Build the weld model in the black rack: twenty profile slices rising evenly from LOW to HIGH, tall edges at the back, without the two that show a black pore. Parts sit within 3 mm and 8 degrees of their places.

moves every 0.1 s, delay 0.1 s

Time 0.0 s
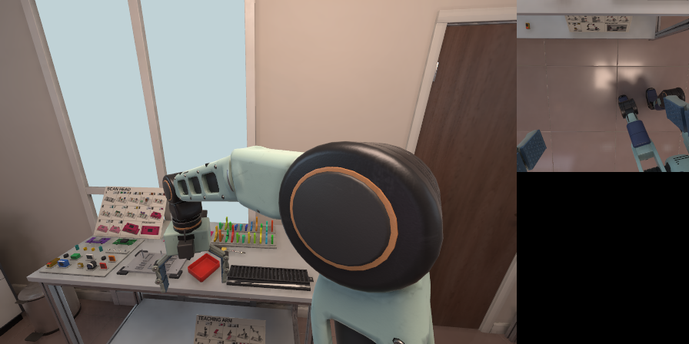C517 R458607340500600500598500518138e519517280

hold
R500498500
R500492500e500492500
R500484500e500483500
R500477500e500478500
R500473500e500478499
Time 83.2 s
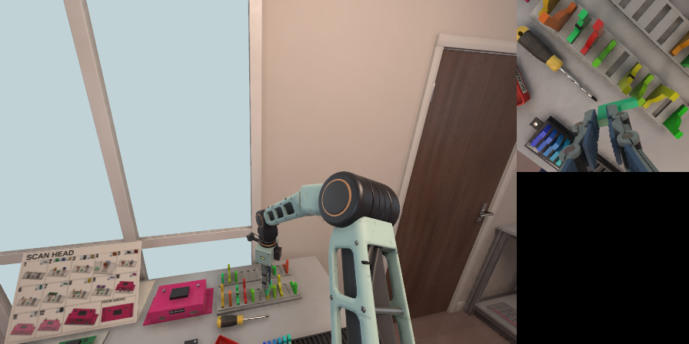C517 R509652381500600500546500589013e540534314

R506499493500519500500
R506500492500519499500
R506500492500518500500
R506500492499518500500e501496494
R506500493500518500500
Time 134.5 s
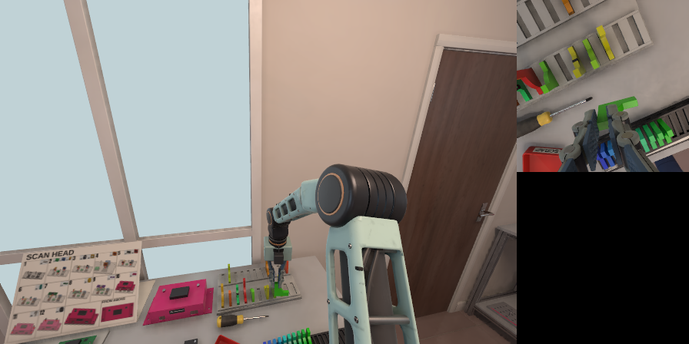C517 R519649377500600500600500492013e536528307

R515499488499519500500
R514500489499518500500
R515500489500519500500
R515500489500519500500
R515500489500518499500
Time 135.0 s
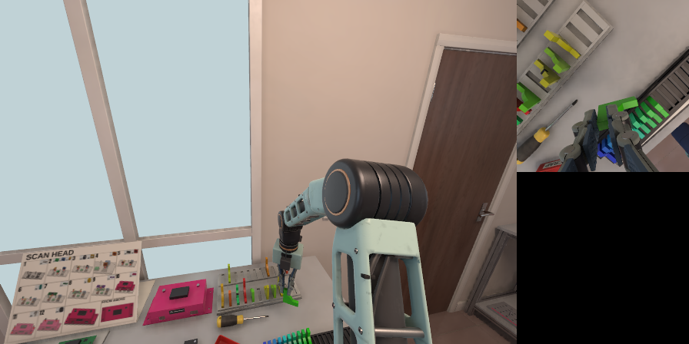C517 R527649371500600500590500457013e536525302

R514500489500518499500
R514499489500518500500
R515500488500519500500
R515500488500519500500
R514501488500518500500
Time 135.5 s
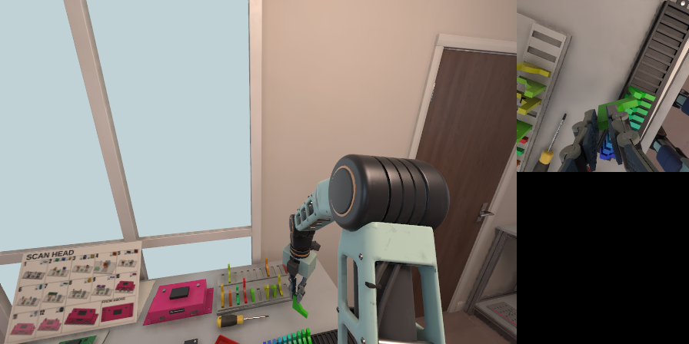C517 R535649365500600500569500428013e536523297

R514502488499518500500
R515503488499519500500
R515504488500519500500
R515505489500518499500
R515508489500518499500
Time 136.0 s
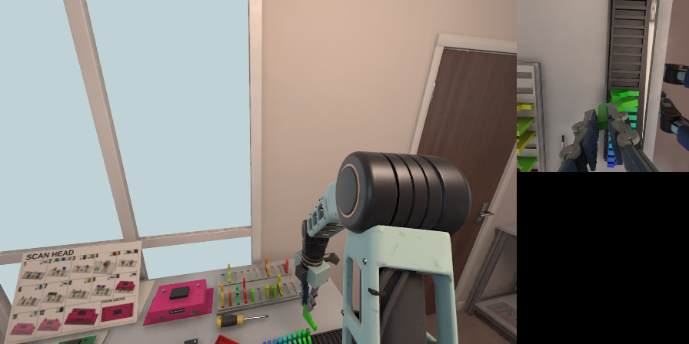C517 R543651359500600500540500408013e536521294

R513515491500518500500
R511522492500517500500e508505509
R506529496500511500500
R501533498
R499527500
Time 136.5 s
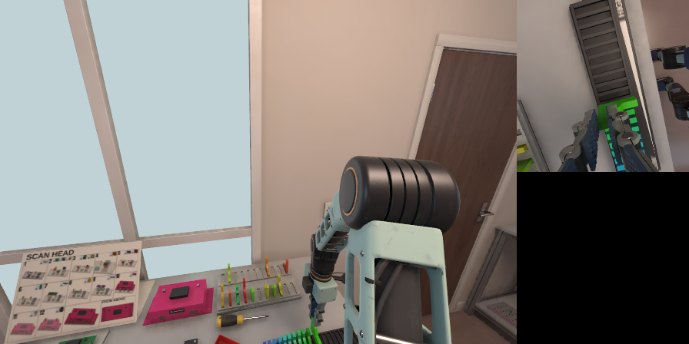C517 R547664355500600499517499401013e539525301

R500518501
R501510500
R500506500
hold
R500502500
